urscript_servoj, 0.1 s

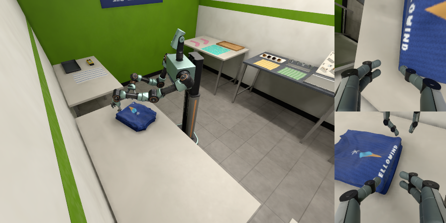R joints 13 10 108 47 -90 45, 546 -141 917, 37 61 -70, 85 -52 0, 40, tips 0 -29 146, 12 28 147, -12 28 147. L joints 54 -17 48 7 -86 -39, 697 -3 917, 21 -34 -91, -58 71 -40, 41, tips 0 30 146, 12 -28 147, -12 -28 147. Torso joints 700. Base. Camera 540 1241 1895, -21 -72 -67, -96 29 0
servoj([0.2272, 0.1758, 1.8841, 0.8200, -1.5784, 0.7891]) # right
rq_move(174) # right
set_thumb([0.000, -0.029, 0.146]) # right
set_index([0.012, 0.028, 0.147]) # right
set_middle([-0.012, 0.028, 0.147]) # right
servoj([0.9447, -0.2905, 0.8294, 0.1261, -1.4961, -0.6790]) # left
rq_move(173) # left
set_thumb([0.000, 0.030, 0.146]) # left
set_index([0.012, -0.028, 0.147]) # left
set_middle([-0.012, -0.028, 0.147]) # left
set_torso([0.700])
set_base([0.000, 0.000, 0.0000])

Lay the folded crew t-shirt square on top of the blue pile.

servoj([0.2408, 0.2246, 1.9465, 0.8701, -1.6191, 0.8553]) # right
rq_move(167) # right
set_thumb([0.000, -0.030, 0.146]) # right
set_index([0.012, 0.029, 0.147]) # right
set_middle([-0.012, 0.029, 0.147]) # right
servoj([0.9032, -0.2636, 0.9666, 0.2043, -1.5527, -0.6961]) # left
rq_move(168) # left
set_index([0.012, -0.029, 0.147]) # left
set_middle([-0.012, -0.029, 0.147]) # left
set_base([0.000, 0.000, -0.0002])
